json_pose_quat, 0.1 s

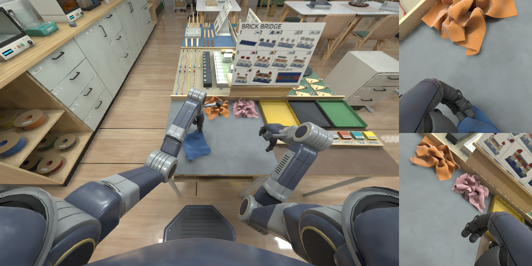R 431 -303 124, 0 1 -100, 100 0 0, 70, tips 15 4 124, 24 89 125, 6 89 125, -10 40 66, -21 39 60. L 557 -2 47, -43 -2 -90, -90 -5 43, 17, tips 15 -31 124, 24 -62 125, 7 -64 126, -10 -40 64, -21 -40 57. Base. Head 0 54. Camera 106 -1 645, 58 0 -81, 0 -100 0
{"right": {"position": [0.431, -0.303, 0.124], "rotation": [0.001, -0.706, -0.708, -0.003], "gripper": 0.070, "thumb": [0.015, 0.004, 0.124], "index": [0.024, 0.089, 0.125], "middle": [0.006, 0.089, 0.125], "ring": [-0.010, 0.040, 0.066], "little": [-0.021, 0.039, 0.060]}, "left": {"position": [0.557, -0.002, 0.047], "rotation": [0.159, 0.708, -0.671, -0.156], "gripper": 0.017, "thumb": [0.015, -0.031, 0.124], "index": [0.024, -0.062, 0.125], "middle": [0.007, -0.064, 0.126], "ring": [-0.010, -0.040, 0.064], "little": [-0.021, -0.040, 0.057]}, "base": [0.000, 0.000, 0.000], "head": [0.001, 0.949]}

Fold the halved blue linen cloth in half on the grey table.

{"right": {"position": [0.431, -0.302, 0.124], "index": [0.024, 0.090, 0.125]}, "left": {"position": [0.558, -0.002, 0.048], "rotation": [0.159, 0.708, -0.671, -0.155], "gripper": 0.023, "thumb": [0.015, -0.028, 0.124], "index": [0.023, -0.066, 0.125], "middle": [0.006, -0.066, 0.125], "ring": [-0.010, -0.040, 0.065], "little": [-0.021, -0.040, 0.059]}}
